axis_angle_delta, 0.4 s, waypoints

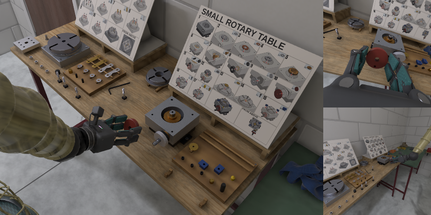R 561 -485 956, 88 -6 -48, -7 -100 -1, 56. Base. Camera 181 -946 1650, 53 45 -71, 65 -76 0

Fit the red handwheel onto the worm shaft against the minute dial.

position: -1.8 -6.7 -2.4; rotation: -0.13 -0.99 0.00 22.6; gripper: 4.4
base: 0.0 0.0 0.0
